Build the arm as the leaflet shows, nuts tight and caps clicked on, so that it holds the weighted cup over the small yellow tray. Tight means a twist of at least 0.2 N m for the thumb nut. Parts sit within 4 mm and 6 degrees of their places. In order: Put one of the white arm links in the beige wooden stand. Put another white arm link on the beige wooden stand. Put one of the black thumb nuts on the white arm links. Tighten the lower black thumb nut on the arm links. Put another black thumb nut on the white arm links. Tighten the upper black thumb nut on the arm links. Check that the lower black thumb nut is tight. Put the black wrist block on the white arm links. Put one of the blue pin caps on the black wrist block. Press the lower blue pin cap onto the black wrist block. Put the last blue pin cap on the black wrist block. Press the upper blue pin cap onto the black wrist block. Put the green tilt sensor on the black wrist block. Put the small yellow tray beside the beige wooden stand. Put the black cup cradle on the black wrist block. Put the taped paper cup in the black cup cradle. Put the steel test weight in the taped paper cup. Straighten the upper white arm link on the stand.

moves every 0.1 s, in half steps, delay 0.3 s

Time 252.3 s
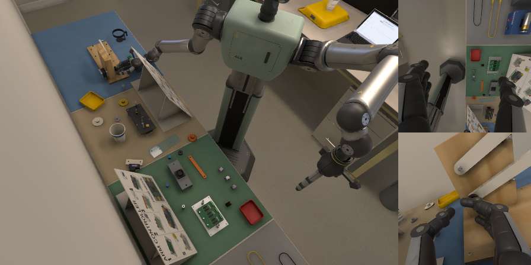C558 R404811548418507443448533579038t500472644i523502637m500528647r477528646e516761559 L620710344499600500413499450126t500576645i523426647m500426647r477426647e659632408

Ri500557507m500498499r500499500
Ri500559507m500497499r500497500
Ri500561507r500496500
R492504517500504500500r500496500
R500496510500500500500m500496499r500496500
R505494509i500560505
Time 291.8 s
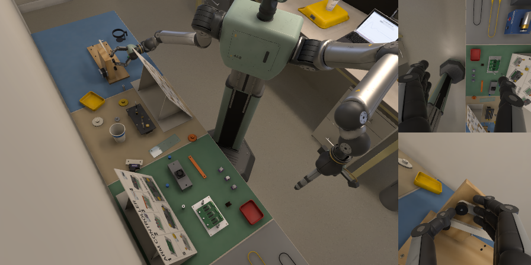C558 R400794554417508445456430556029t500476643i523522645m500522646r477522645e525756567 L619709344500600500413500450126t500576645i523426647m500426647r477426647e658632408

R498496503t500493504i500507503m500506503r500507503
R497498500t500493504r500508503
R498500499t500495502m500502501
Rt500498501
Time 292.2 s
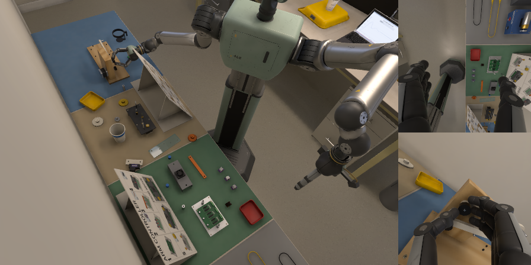C558 R400794553417508445456430556020t500481642i523515644m500519645r477515644e525756566 L619709344500600500413500450126t500576645i523426647m500426647r477426647e658632408

Rt500501499
Rt500502499
Rt500511499m500501500
Rt500521494
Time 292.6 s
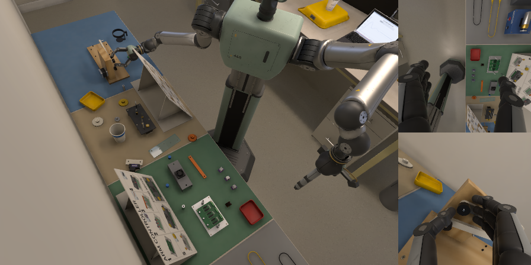C558 R400794553417507445457430556032t500474646i523522646m500523647r477522647e525757566 L619709344500600500413500450126t500576645i523426647m500426647r477426647e658632408

Rt500521493m500492500
Rt500523490m500486496
Rt500524488
Rt500525486
hold
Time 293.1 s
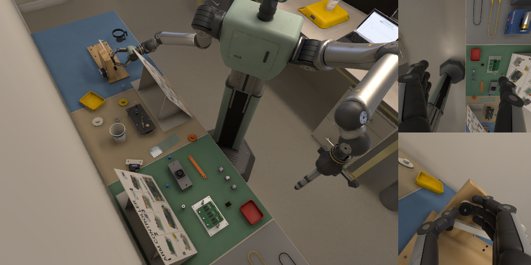C558 R400795552417508445456430556023t500483645i523522646m500523647r477522647e525757566 L619709344500600500413500450126t500576645i523426647m500426647r477426647e658632408

Rt500523486
Rm500487496
hold
Rt500522487m500486496
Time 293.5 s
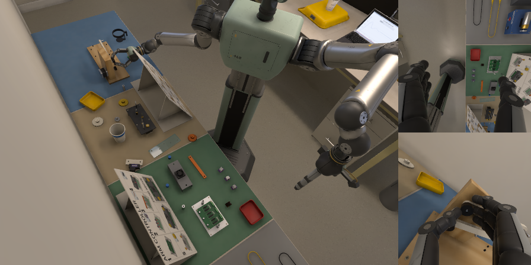C558 R400795552417508445456430557019t500486643i523522646m500522646r477522647e525757566 L619709344500600500413500450126t500576645i523426647m500426647r477426647e658632408

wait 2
R500492507480502487500
R499492504460504474500
R501492506452504468500
R500492507453504469500
R500492507470502480500
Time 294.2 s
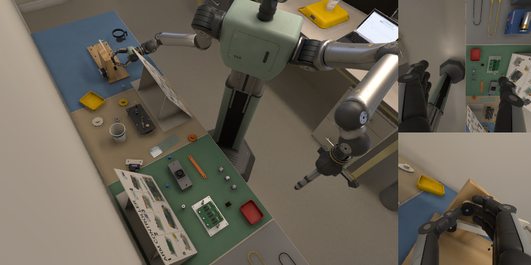C558 R400795552417507445453439564018t500487643i523522646m500523646r477522647e525757565 L619709344500600500413500450126t500576645i523426647m500426647r477426647e658632408

R498494509
hold
hold
R498494509485502491500
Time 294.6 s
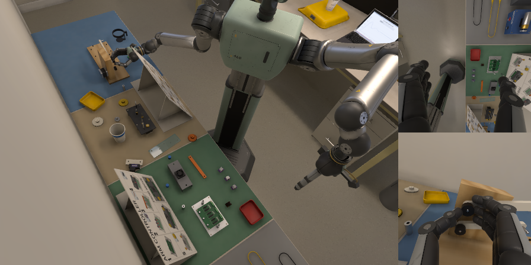C558 R400795551417508445445467577018t500487642i523522646m500523647r477522647e525759562 L619709344500600500413500450126t500576645i523426647m500426647r477426647e658632408

R498492509472504481500
R498492509466504476500
R497494510466504479500
R497494510479502489500
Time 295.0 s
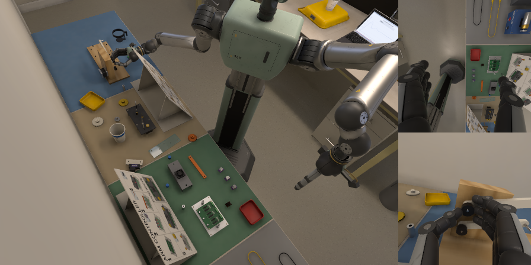C558 R400795551417507445445476580018t500488642i523522646m500523647r477522647e524760562 L619709344500600500413500450126t500576645i523426647m500426647r477426647e659632408

R497496510491500495500
hold
hold
R497494510487502490500
